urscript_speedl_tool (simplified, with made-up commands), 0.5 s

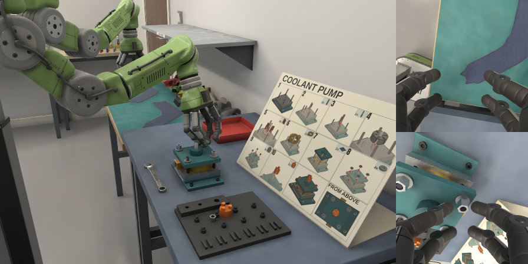R 22 385 888, 27 93 -25, 69 -1 72, 21, tips 19 -18 146, 18 20 146, -18 15 146, -18 -15 146. L -280 312 1434, 0 100 0, 86 0 51, 55, tips 19 35 146, 18 -36 146, -18 -35 147, -18 35 146. Base. Camera 481, 0 38 93, 100 1 0

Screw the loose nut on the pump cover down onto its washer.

right: speedl(in_tool([0.015, 0.029, -0.006, -0.75, 0.01, -1.92]), a=5)
right: rq_move(216)
right: set_thumb([0.000, 0.000, 0.000])
right: set_index([0.000, -0.005, 0.000])
right: set_middle([0.000, 0.002, 0.001])
right: set_ring([0.000, -0.002, 0.001])
left: speedl(in_tool([0.000, 0.000, 0.000, 0.00, 0.00, 0.00]), a=5)
left: rq_move(144)
left: set_thumb([0.000, 0.000, 0.000])
left: set_index([0.000, 0.000, 0.000])
left: set_middle([0.000, 0.000, 0.000])
left: set_ring([0.000, 0.000, 0.000])
set_base([0.000, 0.000, 0.000])
